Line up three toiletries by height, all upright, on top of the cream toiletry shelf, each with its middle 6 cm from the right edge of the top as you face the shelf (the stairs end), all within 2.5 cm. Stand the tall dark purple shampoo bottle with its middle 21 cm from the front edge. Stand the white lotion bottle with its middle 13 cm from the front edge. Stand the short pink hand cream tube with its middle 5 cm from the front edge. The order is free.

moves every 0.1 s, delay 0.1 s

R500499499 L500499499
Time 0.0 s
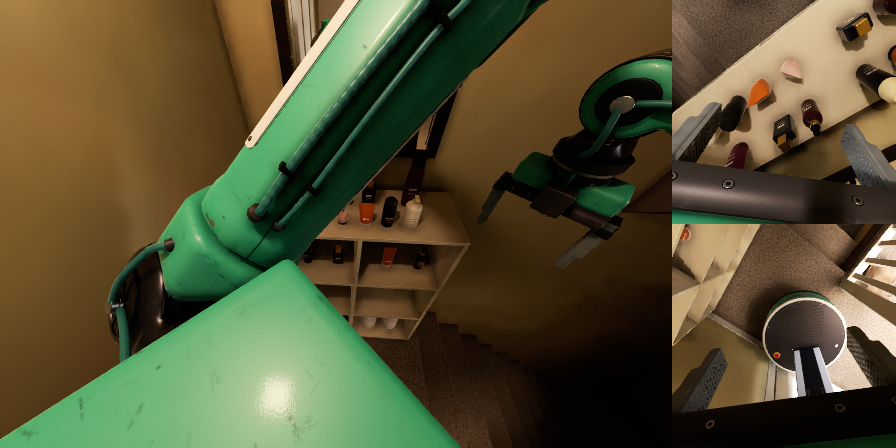C546 R579572312501600499566499425110e624508231 L511577393500600500434500575110e532487308

R500497499 L499496498
R499491498e501493501 L499490498e501493502
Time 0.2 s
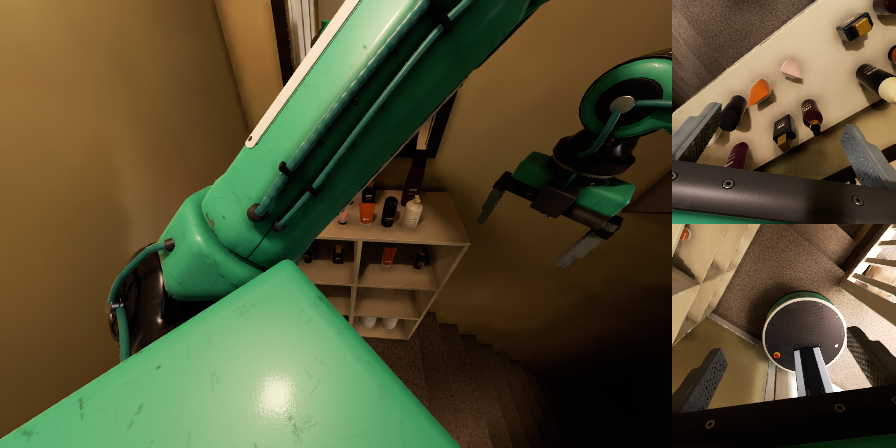C546 R579572313501600499566499425110e623508231 L511576393500600500434500575110e532487308

R499482498e501484501 L499482499e501484502
R499476498e500479501 L499476499e501480502
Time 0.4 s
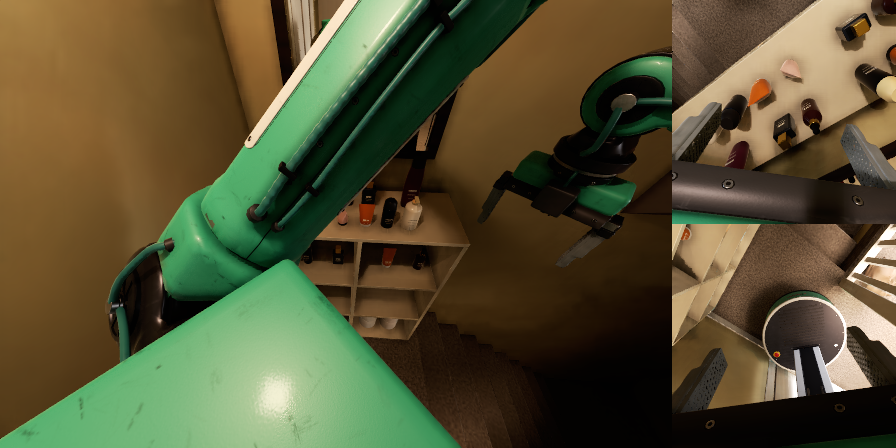C546 R579572312501600499566499425110e623508231 L511576393500600500434500575110e532487308

R499473498e500479500 L499473498e501480500
R500475499e500481501 L500475498e501481500
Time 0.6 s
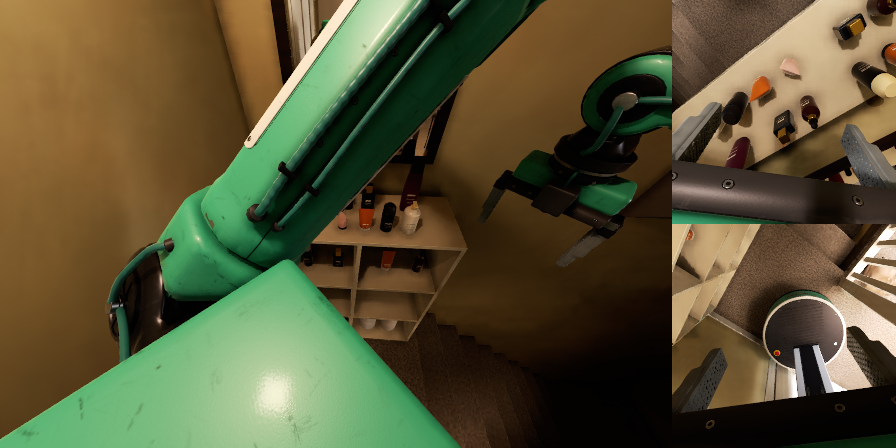C546 R579571312501600499566499425110e623508231 L511575393500600500434500575110e532487308

R500479499e501482501 L500479499e501482502
R500481499e501482501 L500480499e501482503
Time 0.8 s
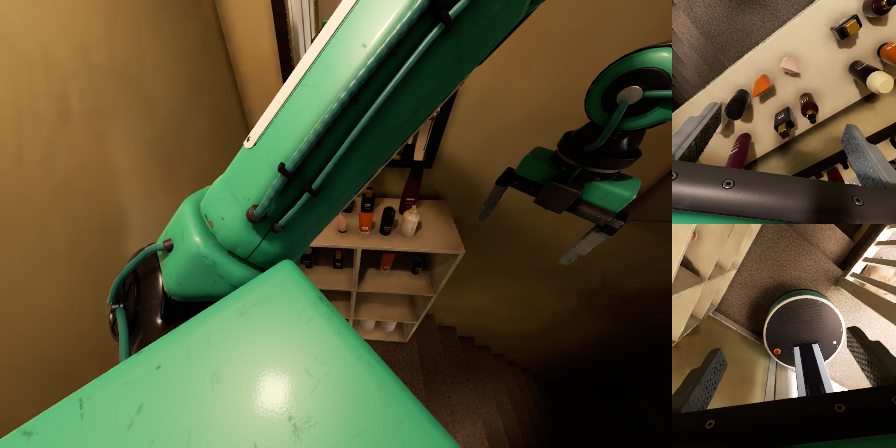C546 R579570313501600499566499425110e623508231 L511575393500600500434500575110e532487308

R500482499e501482501 L500482499e502482503
R499487498e501486502 L500487499e502485504
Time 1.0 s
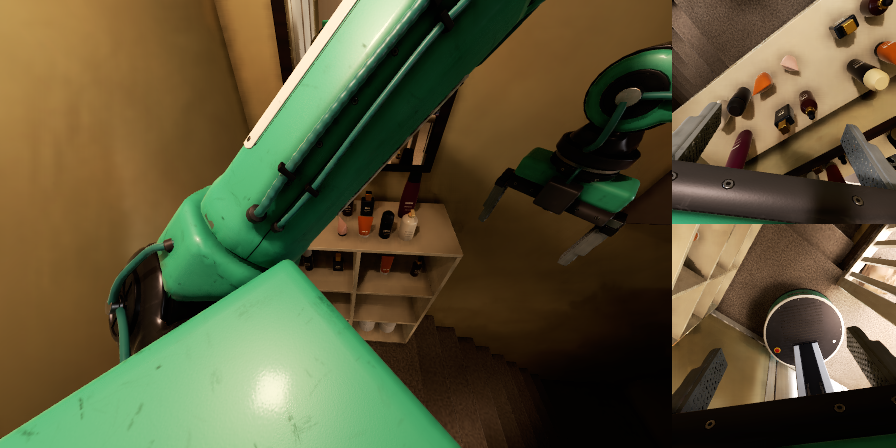C546 R579571313500600499566499425110e623508231 L511576393500600500434500575110e532487308

R499495498
L499499498
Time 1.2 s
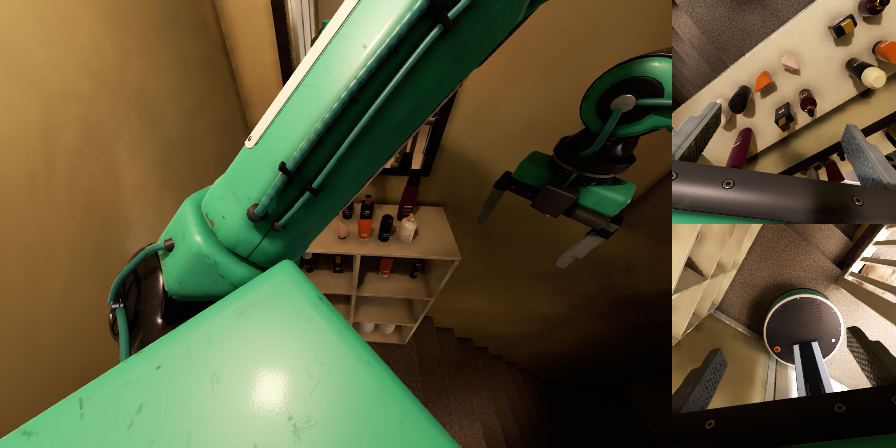C546 R579573312501600499566499425110e624509231 L511577393500600500434500575110e533487309

hold
hold
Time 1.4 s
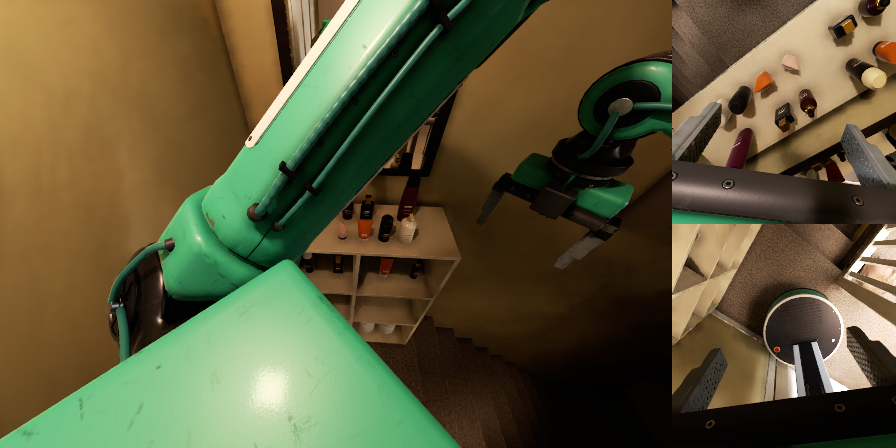C546 R579573312501600499566499425110e624509231 L511577393500600500434500575110e532487308

hold
R503497497501501500500
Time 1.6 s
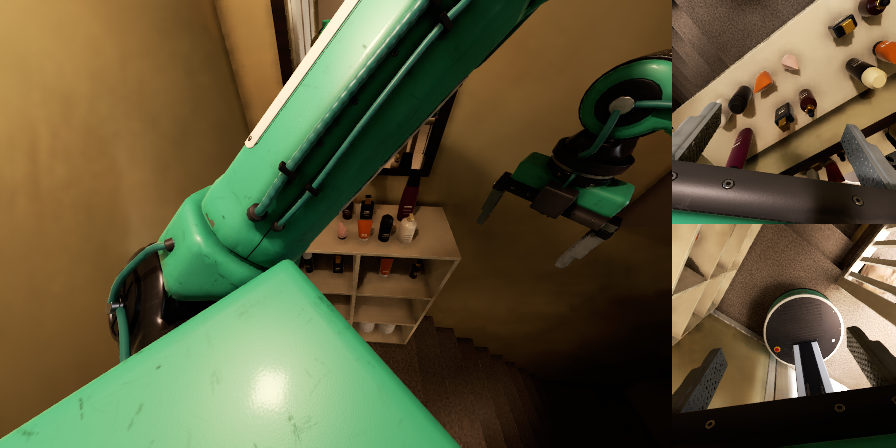C546 R579572312501600499566499425110e623509231 L511577393500600500434500575110e532487308

R509496497501502499500
R519494495501505499500
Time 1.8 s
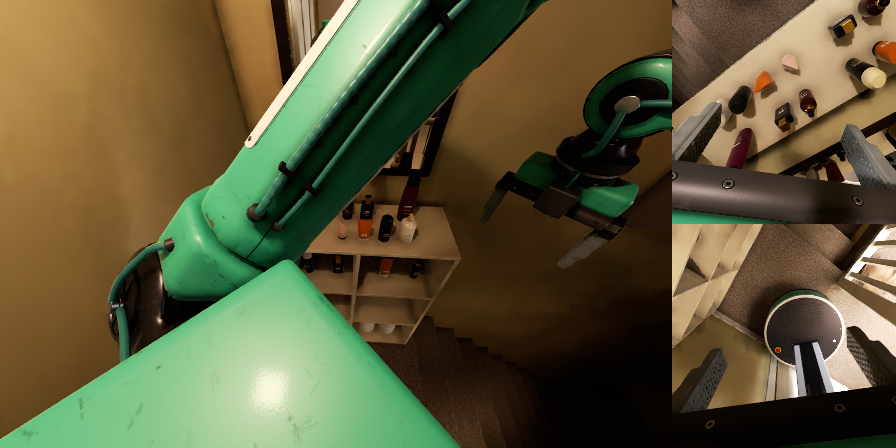C546 R581572312501600500565499424110e624508230 L511577393500600500434500575110e532487308

R527492494502507499500
R530490493502507499500
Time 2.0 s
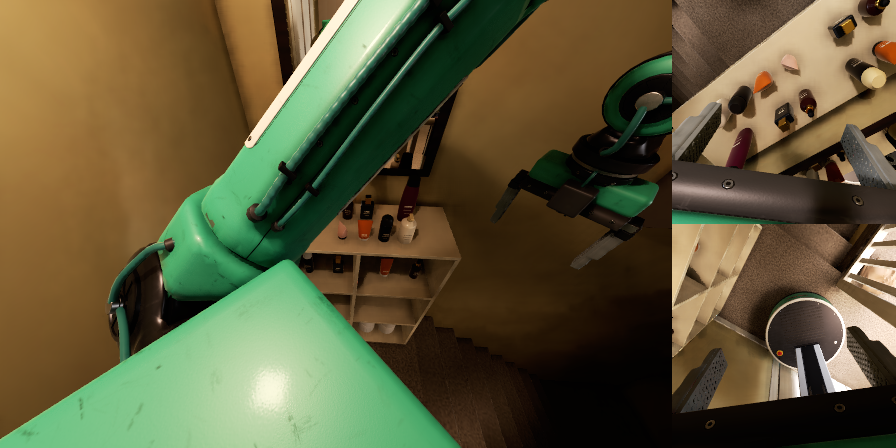C546 R587570311502600501561500421110e626508226 L511577393500600500434500575110e532487308

R528491493502507499500
R520493495502505499500
